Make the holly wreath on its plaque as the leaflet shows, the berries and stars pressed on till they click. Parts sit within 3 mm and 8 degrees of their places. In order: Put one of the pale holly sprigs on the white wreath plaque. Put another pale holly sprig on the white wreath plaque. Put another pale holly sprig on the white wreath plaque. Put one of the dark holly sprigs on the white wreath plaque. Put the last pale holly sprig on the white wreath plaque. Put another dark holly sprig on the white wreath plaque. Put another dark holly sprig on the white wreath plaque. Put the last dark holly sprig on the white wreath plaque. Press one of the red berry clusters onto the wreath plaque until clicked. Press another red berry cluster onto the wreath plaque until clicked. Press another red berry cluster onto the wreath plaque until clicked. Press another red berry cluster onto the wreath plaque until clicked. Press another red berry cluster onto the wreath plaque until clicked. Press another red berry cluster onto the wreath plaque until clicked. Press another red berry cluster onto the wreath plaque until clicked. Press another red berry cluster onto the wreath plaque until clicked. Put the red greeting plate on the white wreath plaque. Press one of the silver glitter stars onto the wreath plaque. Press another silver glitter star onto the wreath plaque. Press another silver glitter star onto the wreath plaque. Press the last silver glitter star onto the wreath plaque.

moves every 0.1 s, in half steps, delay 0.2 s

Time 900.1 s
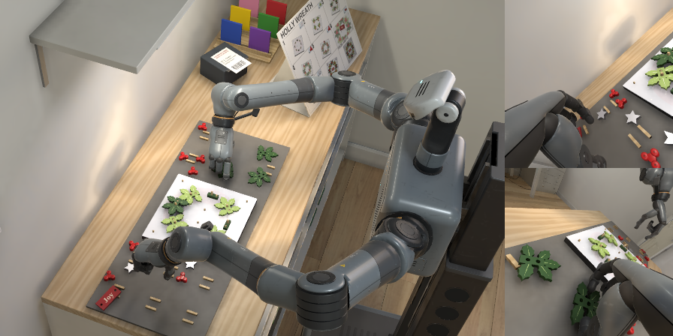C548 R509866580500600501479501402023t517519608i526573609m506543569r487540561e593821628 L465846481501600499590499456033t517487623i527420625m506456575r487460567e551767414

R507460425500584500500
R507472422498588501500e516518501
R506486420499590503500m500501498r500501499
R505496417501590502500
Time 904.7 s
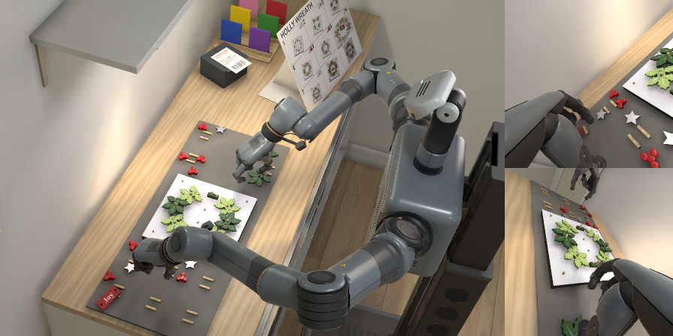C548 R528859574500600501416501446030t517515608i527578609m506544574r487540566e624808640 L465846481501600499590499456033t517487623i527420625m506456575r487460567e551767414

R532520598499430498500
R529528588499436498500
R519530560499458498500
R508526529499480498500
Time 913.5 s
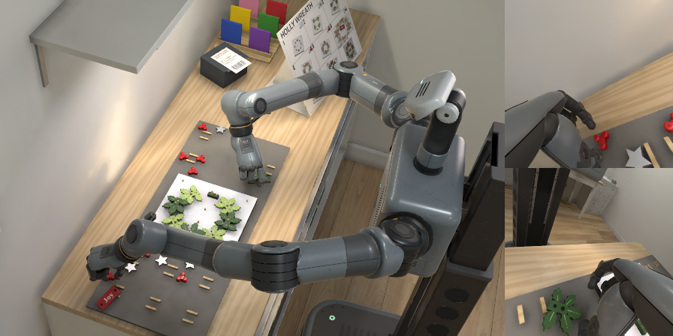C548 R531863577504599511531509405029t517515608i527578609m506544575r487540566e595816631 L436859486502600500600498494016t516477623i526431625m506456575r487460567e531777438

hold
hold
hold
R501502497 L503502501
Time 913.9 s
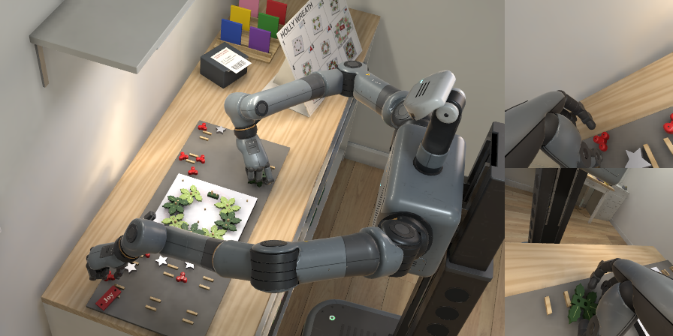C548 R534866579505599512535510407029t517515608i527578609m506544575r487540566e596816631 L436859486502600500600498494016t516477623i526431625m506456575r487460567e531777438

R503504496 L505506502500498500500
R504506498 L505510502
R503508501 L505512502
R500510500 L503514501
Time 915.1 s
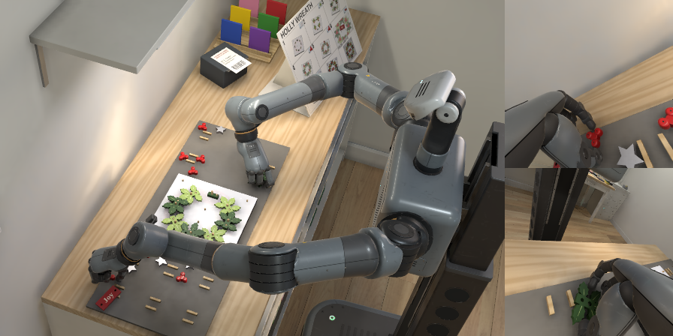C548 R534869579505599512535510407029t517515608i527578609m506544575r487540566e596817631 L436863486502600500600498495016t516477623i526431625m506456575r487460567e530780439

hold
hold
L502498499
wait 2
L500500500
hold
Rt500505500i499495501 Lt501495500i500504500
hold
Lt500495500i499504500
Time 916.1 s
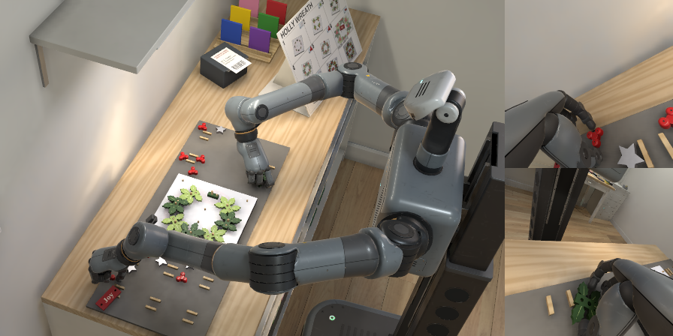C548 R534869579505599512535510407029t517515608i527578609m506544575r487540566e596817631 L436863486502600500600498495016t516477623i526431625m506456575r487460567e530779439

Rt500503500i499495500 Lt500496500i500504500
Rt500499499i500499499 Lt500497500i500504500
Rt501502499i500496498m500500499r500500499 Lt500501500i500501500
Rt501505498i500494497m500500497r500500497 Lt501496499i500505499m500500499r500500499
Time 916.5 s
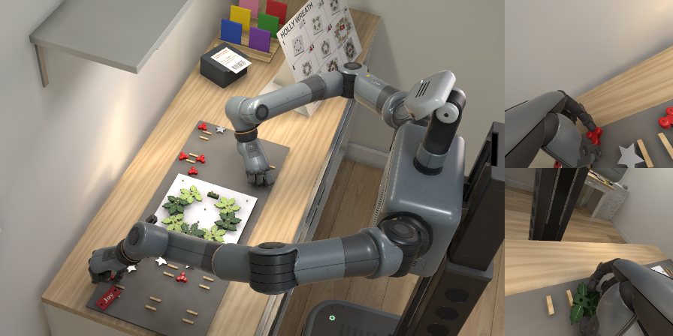C548 R534869579505599512535510407023t517519608i526573610m506544575r487540566e596817631 L436863486502600500600498495009t517471624i525435625m506456575r487460567e530780439

Rt501508499i500493498 Lt501491497i499509497m500500497r500500497
Rm500500497r500500497 Lt501487496i499512496
Rt501508498i500492497m500500497r500500497 Lm500500497r500500497
Rm500500497r500500497 Lt502488497i499512496m500500497r500500497
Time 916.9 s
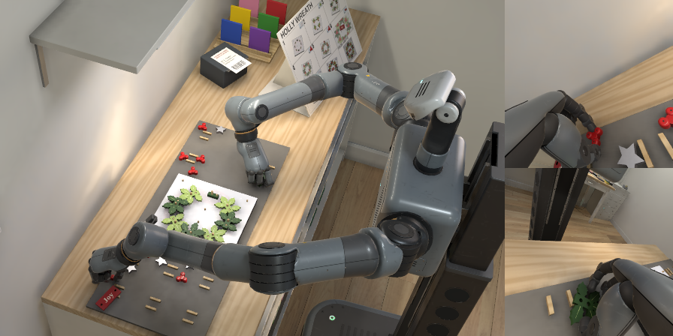C548 R534869579505599512535510407023t517519608i526572609m506544572r487540564e596817631 L436863486502600500600498495007t516470623i525437625m506456573r487460564e530779439

Rm500500497r500500497 Lm500500497r500500497
Lm500500497r500500497
Ri499491498m500500497r500501497 Lm500500497r500500497
hold
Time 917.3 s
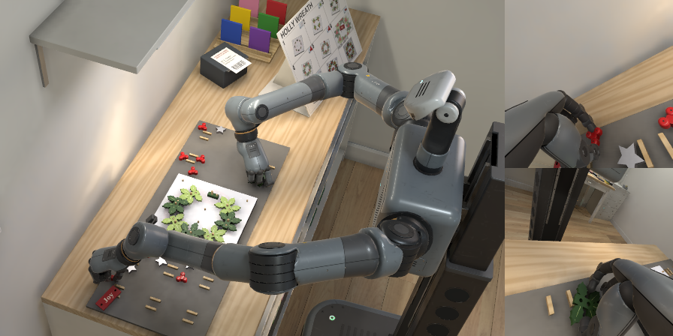C548 R534869579505599512535510407023t517519608i526572609m506544568r487540560e596817631 L436863486502600500600498495006t516470623i525437625m506456569r487460561e530780439

R496494497498502501500 Lm500500497r500499497
R487484493498508501500t501509498m500500497r500501499
R468468481496526502500 Lt503488497m500500497
R443454464496548505500 Lm500499498r500499499
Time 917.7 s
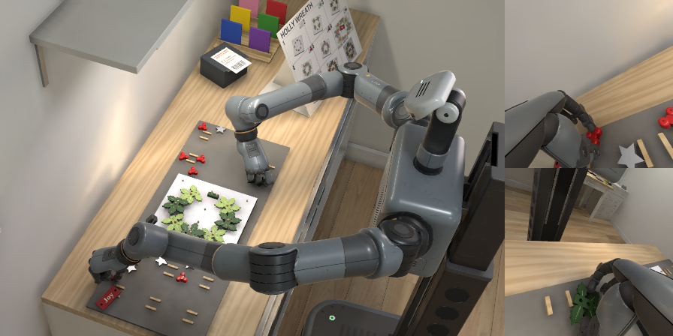C548 R533868578505599511532509406023t517519608i526572610m506544566r487541558e596817631 L436863486502600500600498495006t516470623i525437625m506456566r487459558e530780439

R424452449494564505500m500501499r500501499
R411458435493574508500
R406472431494576510500
R410488434494570510500
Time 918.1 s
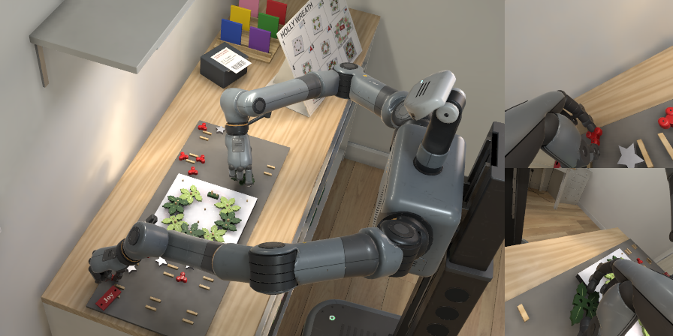C548 R520859568506600506496506400023t516519608i526572610m506545563r486542557e592816630 L436863486502600500600498495007t516469623i525437625m506455564r487458557e530780439

R428502447496556509500
R454508467497534508500
R479508486498516505500e495502496
R494506496
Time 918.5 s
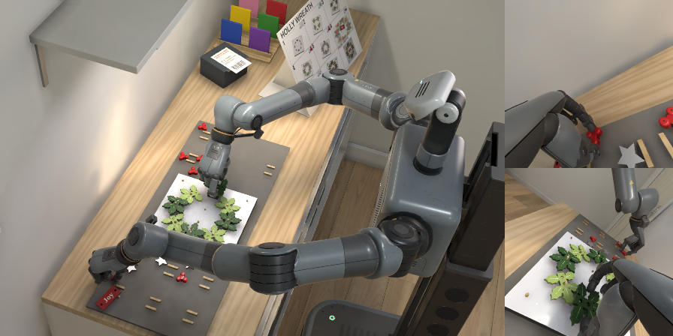C548 R501857554502600501450502414023t516519608i526572610m506545563r486543557e584819623 L436863486502600500600498495007t516469623i525437625m506455564r487458557e530779439

hold
hold
hold
hold
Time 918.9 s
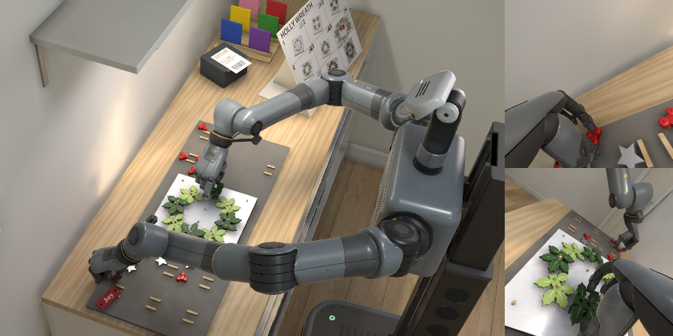C548 R500858553500600500448501415023t516519608i526572610m506545563r486543557e584819623 L436863486502600500600498495007t516469623i525437625m506455564r487458557e530779439

R499500503500502500500
R497502504 Lt504488497r500499500
R497504504498502501500
R499504503
R498506501
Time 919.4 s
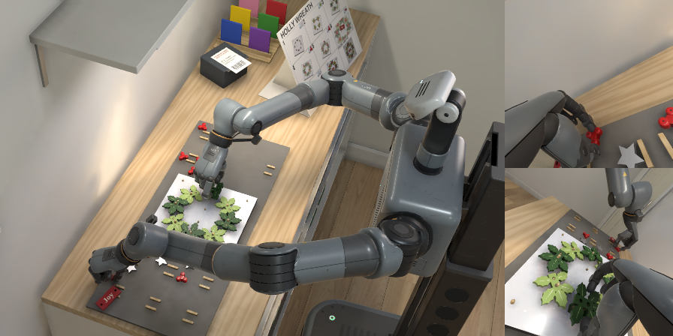C548 R500859554500600500446500416023t516519608i526572610m506545563r486543557e585819624 L436863486502600500600498495007t517470623i525437625m506455564r486457557e530779439

R498508501
R500508500
R500508500
R500508500
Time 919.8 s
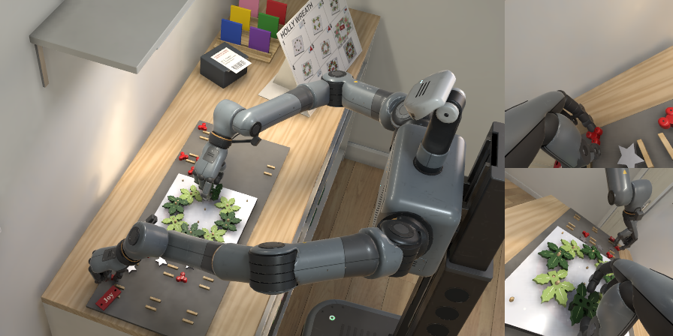C548 R499860554500600500446500416023t516519608i526572610m506545563r486543557e585820624 L436863486502600500600498495007t517470623i525437625m506455564r486457557e530779439

R500512500
R500516500
R497498499
hold
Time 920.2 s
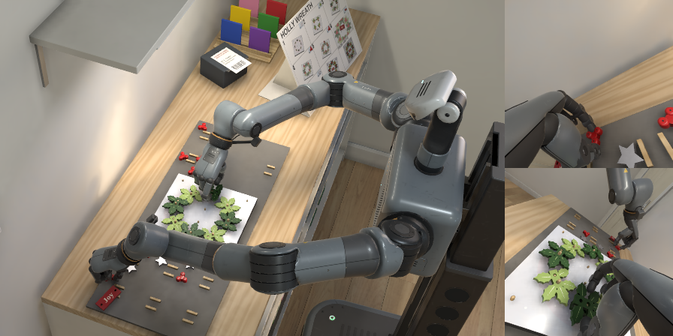C548 R500862554500600500446500416023t516519608i526572610m506545563r486543557e585820623 L436863486502600500600498495007t517470623i525437625m506455564r486457557e530780439

R500490500
hold
hold
Rt503509497i499491496
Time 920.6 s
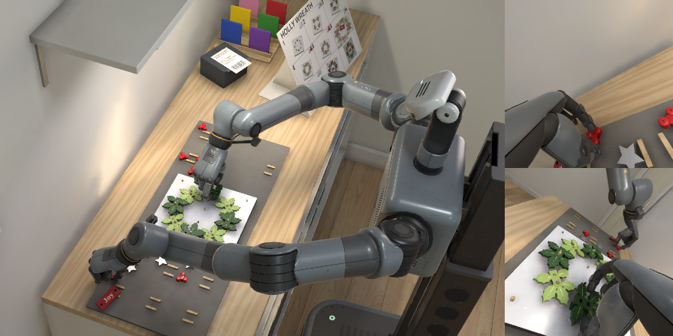C548 R499860554500600500446500416023t516519608i526572610m506545563r486543557e585820623 L436863486502600500600498495007t517470623i525437625m506455564r486457557e530779439

R502500499
R502504499
R503510501
R500512500
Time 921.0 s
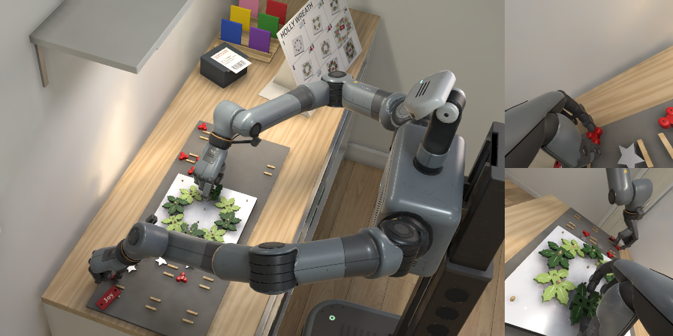C548 R500861554500600500446500416023t517519608i526572610m506545563r486543557e585820623 L436863486502600500600498495007t517470623i525437625m506455564r486457557e530779439

R500510500
R500510500
R500510500
R500506500
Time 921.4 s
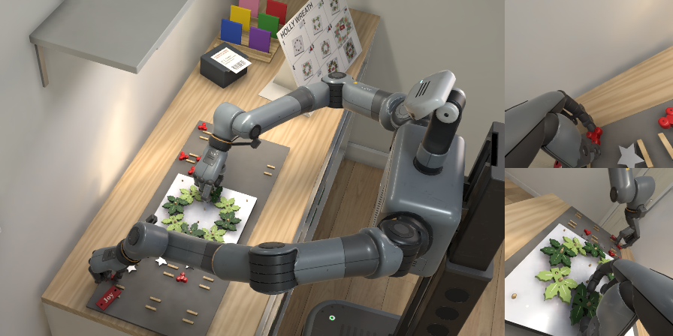C548 R500863554500600500446500416023t517519608i526572610m506545563r486543557e585821623 L436863486502600500600498495007t517470623i525437625m506455564r486457557e530779439

hold
hold
R500500500
hold
hold
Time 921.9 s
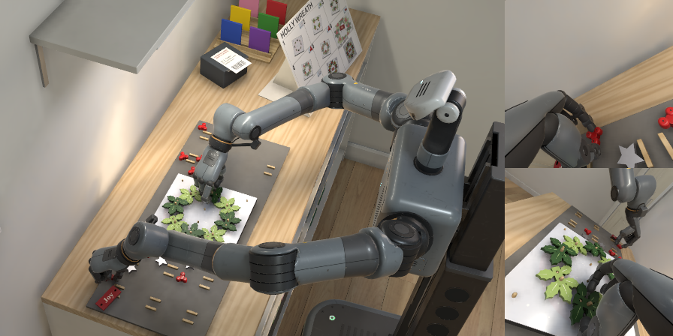C548 R500863554500600500446500416023t517519608i526572609m506545563r486543557e585821623 L437863486502600500600498495007t517470623i525437625m506455564r486457557e530779439

hold
Rt501505499i499494498
Rt500501500i500499500
Rt500499500i500501500
Rt500498500i500502500
Rt500497500i500503500
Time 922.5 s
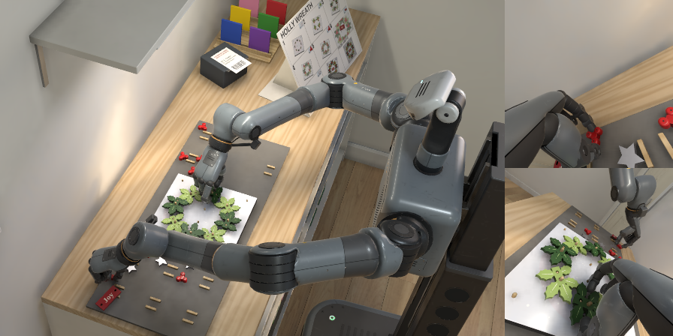C548 R500863554500600500446500416024t517519608i526573610m506545563r486543557e585821623 L436863486502600500600498495007t517470623i525437625m506455564r486457557e530779439

Rt500496500i500505500m500500501r500500501
Rt500494504i500507504m500499505r500499505
Rm500500506r500497506
Rm500500506r500498507
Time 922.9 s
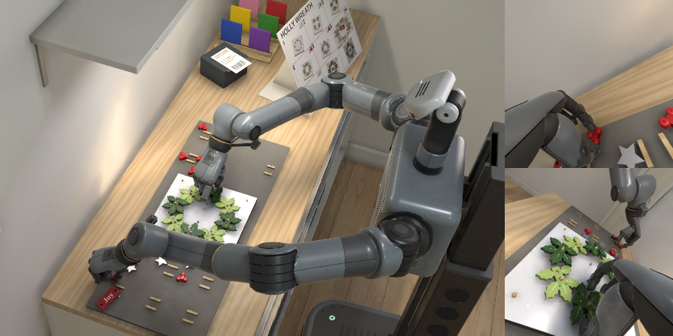C548 R499863554500600500446500416030t516514609i527578610m506545565r487542558e585821623 L436863486502600500600498495007t517470623i525437625m506455564r486457557e530779439

Rt501499501m500500506r500499505
R500498500m500499505r500500504
R500492500m500499504
R500482500
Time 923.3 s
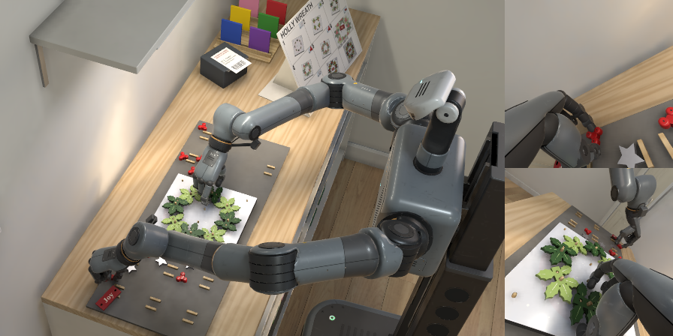C548 R499863554500600500446500416035t517511612i527581614m506544573r487540565e585821623 L436863486502600500600498495007t517470623i525437625m506455564r486457557e530779439

R500468500m500500501
R500460500
R499464498
R502476499
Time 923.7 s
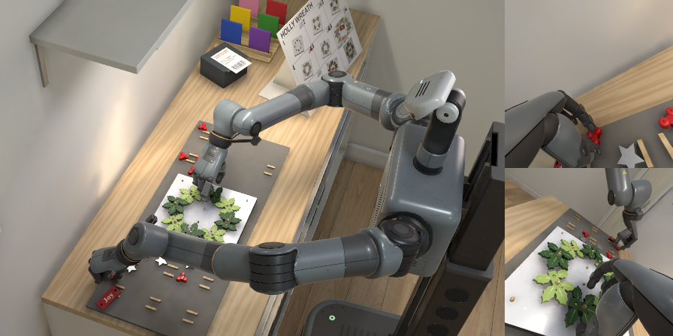C548 R499857554500600500446500416034t517512612i527581614m506544575r487540566e585819624 L436863486502600500600498495007t517470623i525437625m506455564r486457557e530779439

hold
hold
hold
Lt502489497
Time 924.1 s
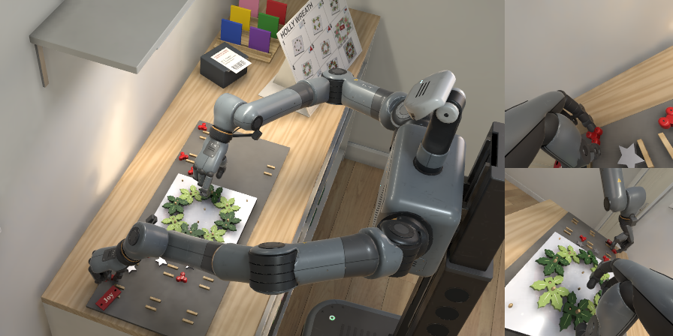C548 R500854554500600500446500416034t517512612i527581614m506544575r487540566e584818624 L436863486502600500600498495007t517470623i525437625m506455564r486457557e530779439

Rt499497504i500505505
Rt500489510i501514511
Rt500481510i502519510
Rt500480506i501518505
hold
